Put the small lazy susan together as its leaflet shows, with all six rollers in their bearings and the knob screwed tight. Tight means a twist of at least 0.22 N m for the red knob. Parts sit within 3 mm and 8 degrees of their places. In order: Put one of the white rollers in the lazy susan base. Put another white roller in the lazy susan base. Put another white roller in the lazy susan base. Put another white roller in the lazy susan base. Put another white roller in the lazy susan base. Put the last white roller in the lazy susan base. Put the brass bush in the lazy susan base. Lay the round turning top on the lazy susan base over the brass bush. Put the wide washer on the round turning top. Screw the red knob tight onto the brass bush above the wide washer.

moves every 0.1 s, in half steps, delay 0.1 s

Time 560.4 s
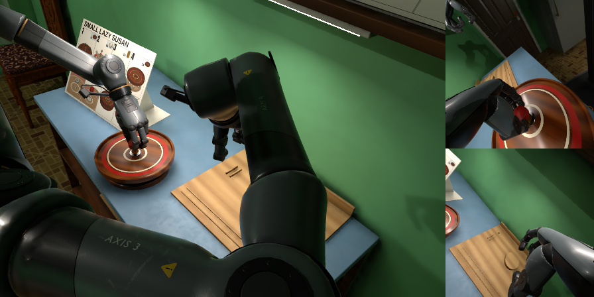C541 R508614385500600500556500583027t517517608i527576609m506544575r487540567e509562276 L439668451500600500438500579025t517473623i525431624m506432624r487460560e351576462

L500500500500610500500
L500500500502608501500
L501500498502610501500r500499498e589520513
L501500498502612501500
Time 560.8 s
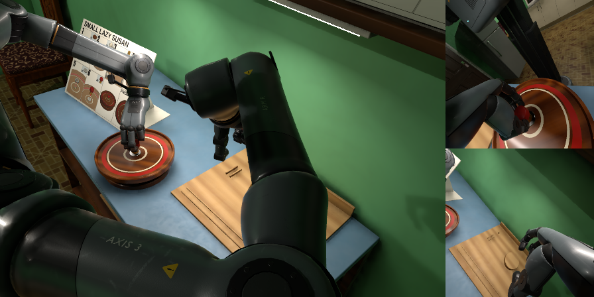C541 R508614385500600500556500583027t517517608i527576609m506544575r487540567e509562276 L439668451501600500516500599025t517473623i525432624m506432624r487459558e366584466

L501500498503610502500
L501500498503610502500
L498500499502610501500
L498500499502612501500
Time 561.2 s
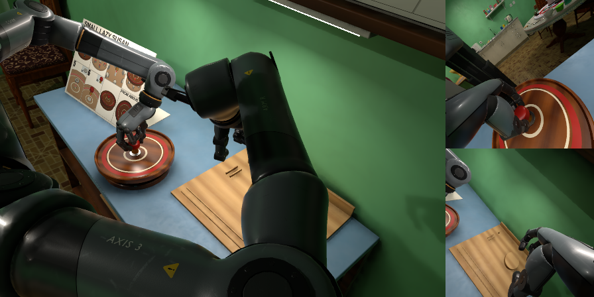C541 R508614385500600500556500583027t517517608i527576609m506544575r487540567e509562276 L439668451501600499584500555025t518473623i525432624m506433624r487458556e383586467

L498500499502610501500
L498500499503610499500e527474498
L498500499503612499500
L498500499503610499500
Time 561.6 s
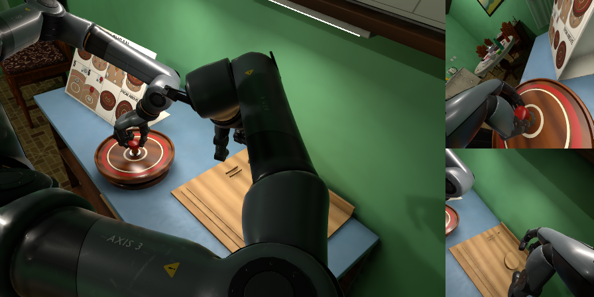C541 R508614385500600500556500583027t517517608i527576609m506544575r487540567e509562276 L439668451500600499597499475025t518474623i525432624m506433624r487458556e390582466

L497500501503610499500
L497500501500610500500t500480494r500499500
L497500501500610500500
L497500501501610498500
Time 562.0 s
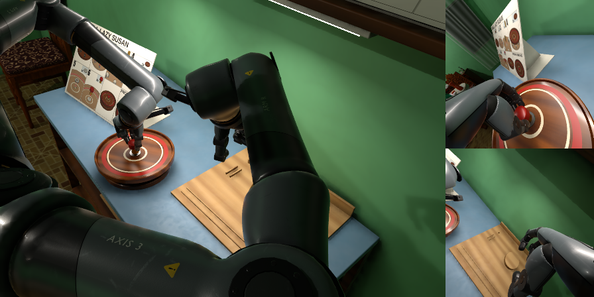C541 R508615385499600500556500583027t517517608i527576609m506544575r487540567e509562276 L439668451499600499547499412025t517474623i525432624m506433624r486457556e388576467

L497500501501610498500
L497500501501610498500
L497502501498610499500
L496502502498610499500
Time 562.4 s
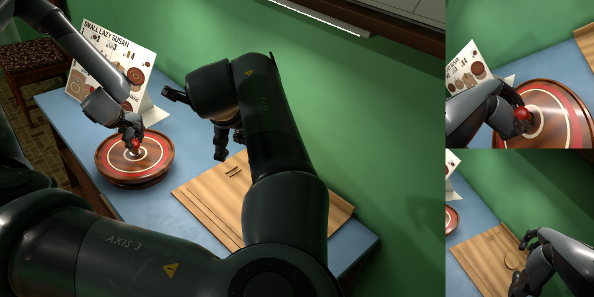C541 R508614385500600500555500583027t517517608i527576609m506544575r487540567e509562276 L439668451499600500458499409024t517474623i525432624m506433624r486457556e369565466

L496502502498610499500
L497500501498600499500
L497500501499572497500
L497500501499542497500
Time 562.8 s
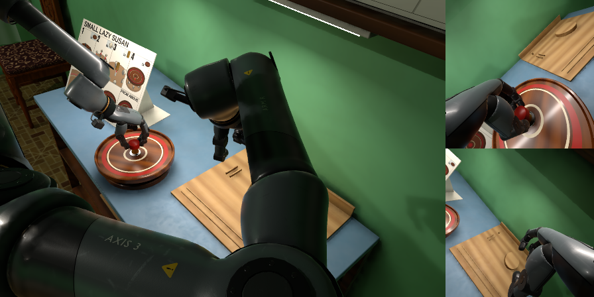C541 R508614385500600500556500583027t517517608i527576609m506544575r487540567e509562276 L439668450499600500412499453024t517474623i525432624m506433624r486457556e356560462

L499500502498518499500
hold
hold
hold
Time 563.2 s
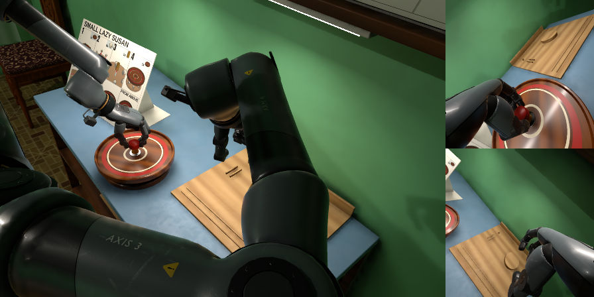C541 R508614385500600500556500583027t517517608i527576609m506544575r487540567e509562276 L439668450499600500406499465024t517474623i525432624m506433624r486457556e353559460

Lt500488497i500505499m500506498
Lt500498500i500501500m500501500
Lt500501500i500499500m500499500
Lt500501500i500499500m500499500
Lt500502500i500498500m500498500
Lt500502500i500498500m500497500
Lt500508500i501492500m500492500r500501503
Lt500508500i501491500m500492500r500502506
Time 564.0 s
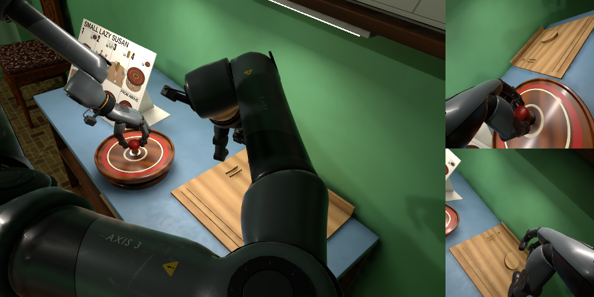C541 R508614385500600500556500583027t517517608i527576609m506544575r487540567e509562276 L439668451499600500406499465032t517477623i526429624m506429625r486457556e353559460

Li501494500r500503507
Li500499500r500501506
Lr500500504
Lr500500503
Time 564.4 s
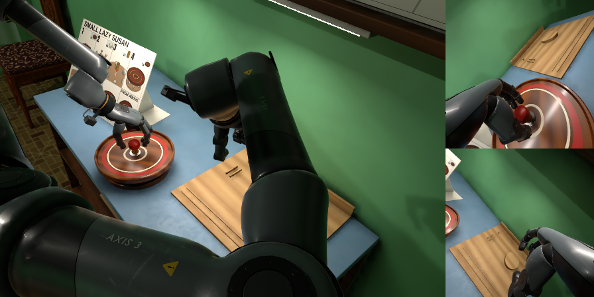C541 R508614385500600500556500583027t517517608i527576609m506544575r487540567e509562276 L439668451499600500406499465046t517484623i526422624m506422625r487460564e353559460

L500500500500494500500
L500500500500480500500e512498503
L501500498500458500500
L501500498500424500500
